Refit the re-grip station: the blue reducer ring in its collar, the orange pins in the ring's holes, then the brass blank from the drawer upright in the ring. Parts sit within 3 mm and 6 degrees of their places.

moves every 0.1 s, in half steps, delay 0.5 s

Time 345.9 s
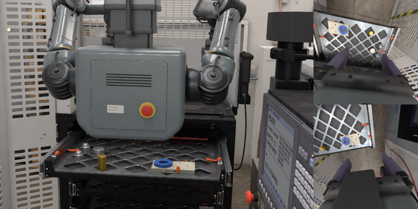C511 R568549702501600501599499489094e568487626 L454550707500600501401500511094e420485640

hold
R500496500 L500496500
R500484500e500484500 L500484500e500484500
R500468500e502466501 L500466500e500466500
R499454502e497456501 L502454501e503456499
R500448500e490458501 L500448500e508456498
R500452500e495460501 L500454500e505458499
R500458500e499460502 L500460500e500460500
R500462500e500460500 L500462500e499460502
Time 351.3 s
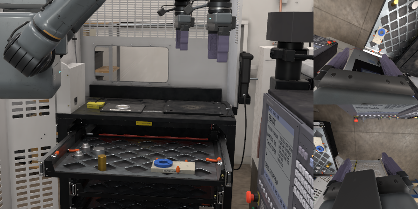C511 R544525543501600499508499400094e473463529 L528525656500600500492500600094e455461676

B489528443
B490526448
B490523453
B491521457
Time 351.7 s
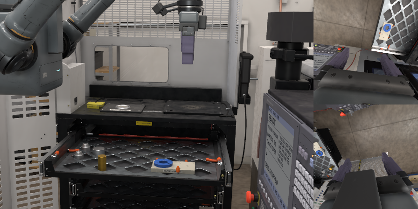C511 R522524527501600499486499401094e449463529 L531525640501600500514500599094e463461676

L500500500 B492519462
B493516467
B494513472
B495511478
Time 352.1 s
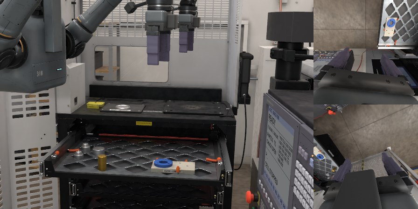C511 R503524518501600499469499405094e430463532 L530525628501600500531500595094e471461675

B498505483
B500501489
B500499495
hold
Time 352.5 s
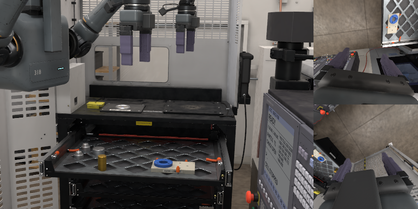C511 R489525514500600499458499409094e417463537 L529525620501600500541500591094e475461674

hold
hold
L497520517e504496530
L494544534e508496558
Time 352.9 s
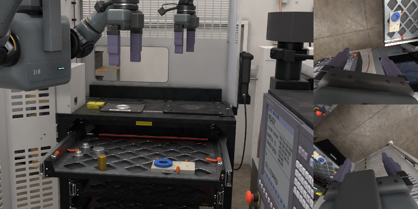C511 R483524511500600499454499411094e412463538 L528525616501600500546500589094e477461672

L492566551e519508578
L491580559e531522587
L489586563e533530586
L489588563e528534579
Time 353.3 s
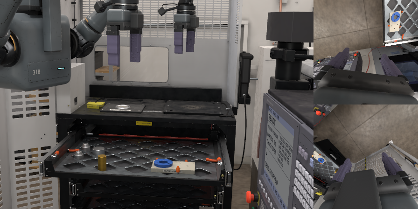C511 R483524512500600499454499411094e412463538 L528526616501600500546500589094e477461671

L487588566e522538573
L489586567
L490586566e524556570
L490584566e522558566
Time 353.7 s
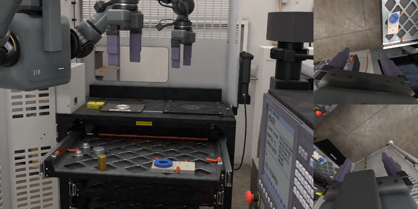C511 R483524512500600499454499411094e412463538 L526541628501600500545500589094e481463687

L490584568e515558566
L489586570e511560564
L488586569e508570567
L488586569e502572564
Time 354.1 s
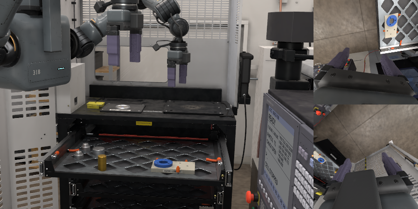C511 R483524512500600499454499411094e412463538 L523561642501600500546500589094e486471704

L490588568e497574561
L491586567e492572558
L489586567e485572558
L489586567e480572555
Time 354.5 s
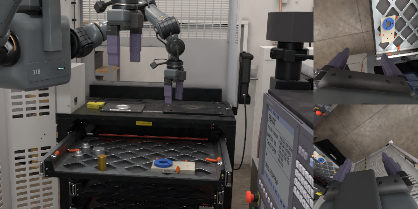C511 R483524512500600499454499411094e412463538 L521580658501600500546500589094e490484719

L490586566e475570550
L490586566e473564542
L490586566e472558541
L491586564e471548534
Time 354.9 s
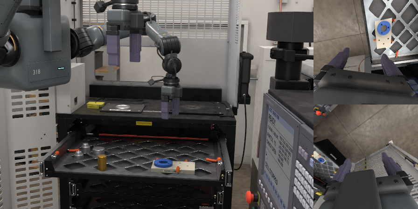C511 R483524512500600499454499411094e412463538 L518599673500600500546500589094e490501733

L489586563e473536526
L488584560e476532521
L492574546e484530512
L495566532e497522501
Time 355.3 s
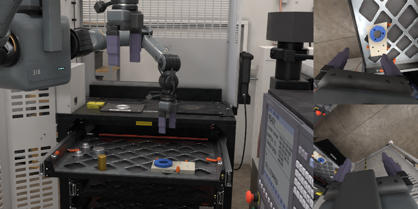C511 R483525512500600499454499411094e412463538 L516619687500600500546500589094e484516744

L496556519
L500542507
L501522503
L500506500
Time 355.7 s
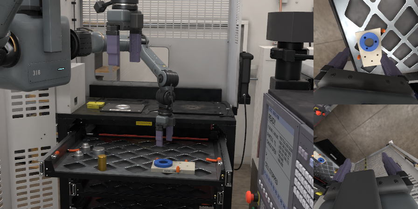C511 R483524512500600499454499411094e412463539 L514638701500600500545500589094e479525750

hold
hold
hold
hold
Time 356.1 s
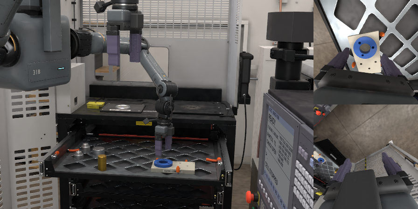C511 R483524512500600499454499411094e412463538 L513649705500600500546500589094e480529749

hold
L501518498
L500536496
L498542496
L500538500e507522488
L500536500
L498534499500500500460
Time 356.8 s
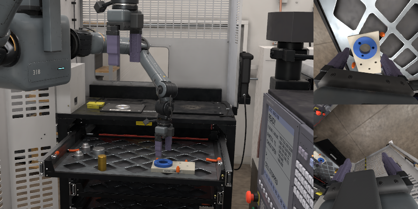C511 R483524512500600499454499411094e412463538 L513650705501600500545500589094e480529749

L498520499500500500460
L500508500500500500460
hold
L500500500500500500460
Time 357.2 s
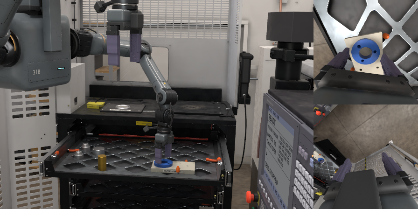C511 R483524512500600499454499411094e412463538 L513659704500600500545500589094e482533745

L500500500500500500490
L500500500500500500490
L500500500500500500490
hold
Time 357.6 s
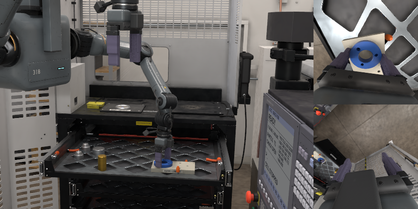C511 R483524512500600499454499411094e412463538 L513662704500600500546500589087e484536743

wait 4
L500474500
L500446504
L495424520
L484416539
L475430564
L470450580
L465458588
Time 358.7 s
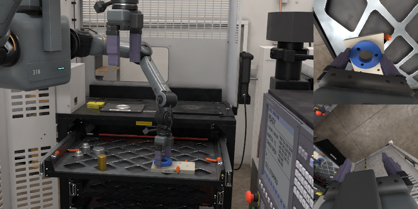C511 R483524512500600499454499411094e412463538 L513658704500600500546500589087e483535744

L464458590
L463460592e406488543
L463460592e405492537
L464460590e410492529
